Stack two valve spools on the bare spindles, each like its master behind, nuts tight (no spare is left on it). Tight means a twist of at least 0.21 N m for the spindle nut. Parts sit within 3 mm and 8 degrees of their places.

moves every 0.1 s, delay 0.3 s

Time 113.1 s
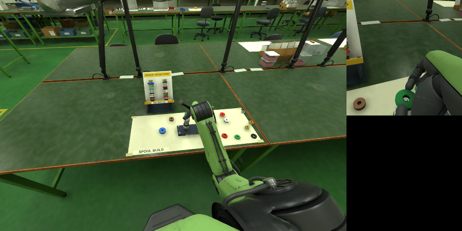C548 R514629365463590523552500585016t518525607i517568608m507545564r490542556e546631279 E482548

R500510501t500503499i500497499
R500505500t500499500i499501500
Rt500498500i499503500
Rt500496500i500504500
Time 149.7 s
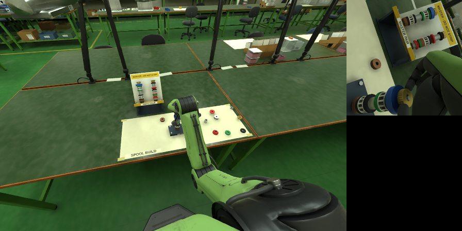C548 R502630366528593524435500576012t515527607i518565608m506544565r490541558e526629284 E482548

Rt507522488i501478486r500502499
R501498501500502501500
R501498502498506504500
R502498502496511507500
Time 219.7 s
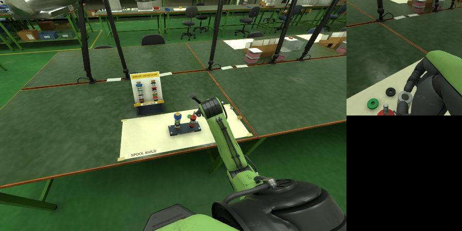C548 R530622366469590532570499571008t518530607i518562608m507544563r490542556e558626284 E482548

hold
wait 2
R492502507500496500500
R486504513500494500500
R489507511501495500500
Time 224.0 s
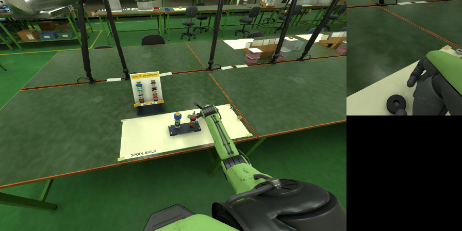C548 R542661396469590531570499571026t516518606i516575608m507544574r490540566e555624290 E482548

hold
R501500500500500500500
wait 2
R497504502500499500500
R494509504500498500500
R494511505500498500500
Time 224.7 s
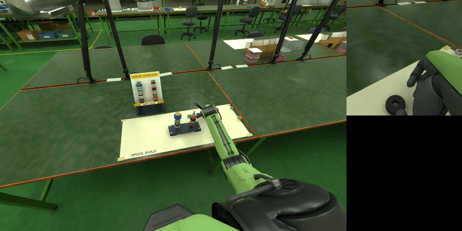C548 R543661396469590531570499571026t516518606i516575608m507544574r490540566e555624290 E482548

R495510504500498500500t500504500i500496500
R497508503500498500500i501495500
R498506502t501504500i501495500
R499504501i501495500
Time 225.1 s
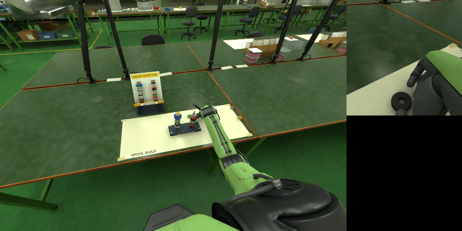C548 R540665397468590530568500573025t516519606i516574608m507544574r490540566e552623291 E482548

Ri500495500
Rt500501500i500495500
Ri500499499
Rt500505499i501496498m500500498r500500498
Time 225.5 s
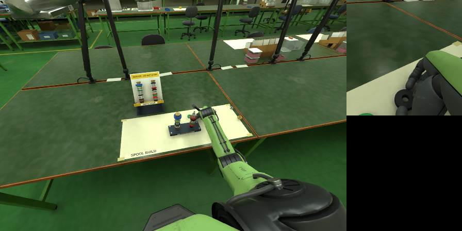C548 R540667398468590530567500574019t517523606i517569608m507544574r490540566e552623291 E482548

R500499500t500508497i501493496m500500497r500500497
R500494500t500508497i501492496m500500497
R500486499500501500500t501510497i502490496m500500497r500500497
R499473496500502500500t500508497i501491497m500500497r500500497
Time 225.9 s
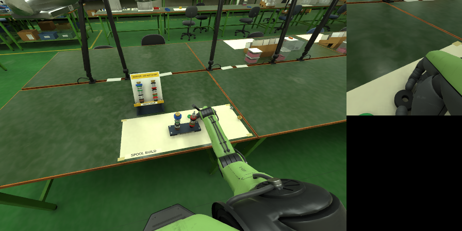C548 R540667398468590530567500574017t517524607i517567608m507544572r490541564e552623291 E482548

R498462492500503500500t500505498i501494498m500500497
R496455488500503500500m500500497r500500497
R494452485500503500500i501493498m500500497
R492452483500503500500t499506498i501492497m500500497r500501497
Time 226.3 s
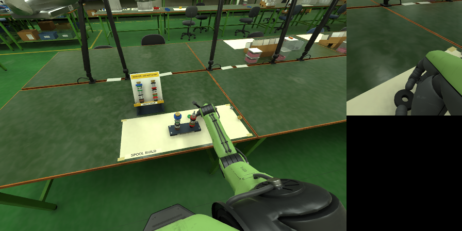C548 R539656396469590531570499572017t517524607i517568608m507544568r490541561e554623291 E482548

R492453481499503500500t500507497i502491496m500500497
R491457476499502500500t500508497i502490496r500501498
R489463470t500509496i502489495m500501498r500501498
R486476462500499500500
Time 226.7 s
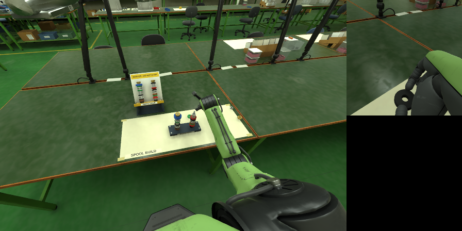C548 R537635389470590533573499568017t517524607i517568608m507544565r490541558e556622291 E482548

R485489458500497500500r500501499
R487497464499496500500
R490501474499496500500
R493502486
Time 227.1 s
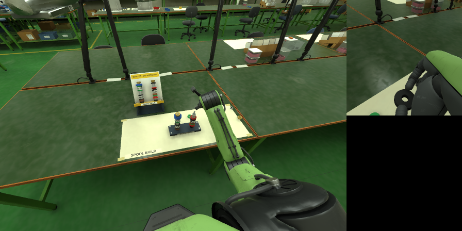C548 R533624376470589533573499569017t517524607i517568608m507545563r490542556e557623289 E482548

Rt500508497i502490496
Rt499504498i501493498
Ri501494498
hold
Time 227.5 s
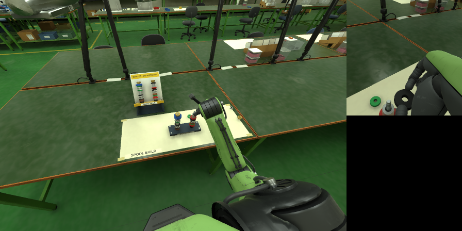C548 R529624366469590531570499572017t517524607i517568608m507545563r490543556e558627282 E482548

Rt499503498r500500501
hold
R499500500
hold
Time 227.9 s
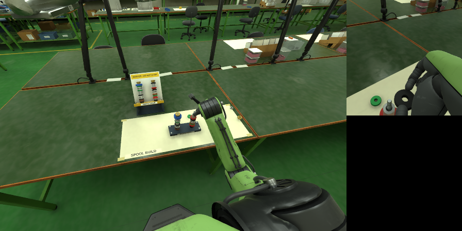C548 R529624366469590531570499572017t517524607i517568608m507545563r490543556e558627282 E482548

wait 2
R492502507500497500500
R486505513500494500500
R488507511500495500500
R493509505500497500500
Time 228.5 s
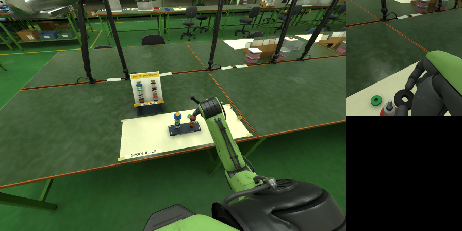C548 R529624366468590531569500572017t517524607i517568608m507545563r490543557e557627283 E482548

R498510501500498500500
R500511499
R500512499501499500500
R500512500t500502499i501495498m500500501
